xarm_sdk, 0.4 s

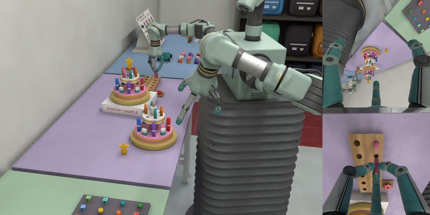R 372 -679 96, 0 0 -100, -69 72 0, 7, tips 0 -12 146, 10 6 146, -10 6 146. L 323 378 342, 17 -39 -91, 61 76 -21, 142, tips 0 82 147, 71 -41 147, -71 -41 147. Base. Camera 511 1413 831, -8 -90 -43, -100 8 1
right.set_servo_cartesian([371.7, -679.0, 95.8, 180.0, 0.2, -136.1])
right.set_gripper_position(44)
right.move_thumb(0.0, -11.9, 145.8)
right.move_index(10.5, 5.7, 145.8)
right.move_middle(-9.9, 5.6, 146.1)
left.set_servo_cartesian([323.2, 378.2, 341.9, -166.7, 21.4, 146.0])
left.set_gripper_position(850)
left.move_thumb(0.0, 82.0, 146.6)
left.move_index(71.1, -41.0, 146.5)
left.move_middle(-71.1, -41.1, 146.5)
base.move(0.0, 0.0, 0.0)

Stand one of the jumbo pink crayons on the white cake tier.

right.set_servo_cartesian([383.0, -579.2, 206.5, 180.0, 0.2, -144.7])
right.set_gripper_position(0)
right.move_thumb(0.0, -0.3, 139.7)
right.move_index(-5.2, -2.7, 136.0)
right.move_middle(5.8, -3.7, 136.2)
left.set_servo_cartesian([323.2, 378.4, 341.9, -166.7, 21.5, 146.0])
